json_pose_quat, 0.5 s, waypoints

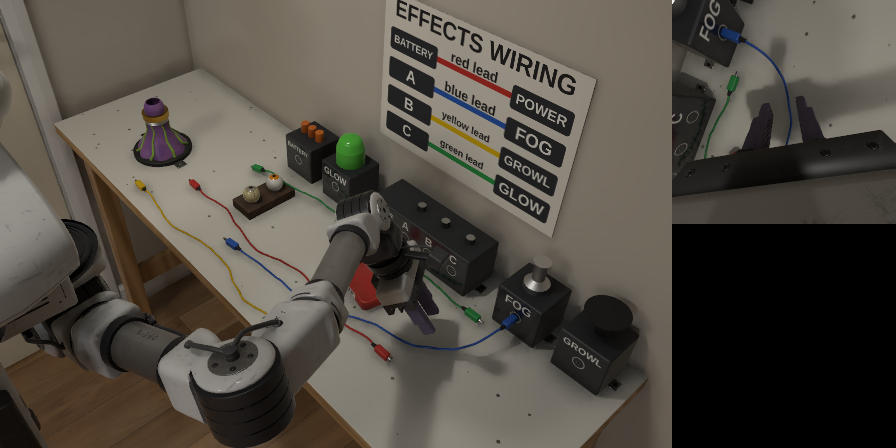R 697 -262 88, 29 -41 -86, -82 -57 -1, 31. Base. Camera 130 -705 923, 48 57 -67, 76 -65 -1
{"arm": {"position": [0.697, -0.262, 0.088], "rotation": [0.118, 0.855, -0.448, 0.233], "gripper": 0.031}, "base": [0.000, 0.000, 0.000]}

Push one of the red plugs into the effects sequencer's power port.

{"arm": {"position": [0.646, -0.219, 0.064], "rotation": [0.177, 0.706, -0.660, 0.187], "gripper": 0.032}}
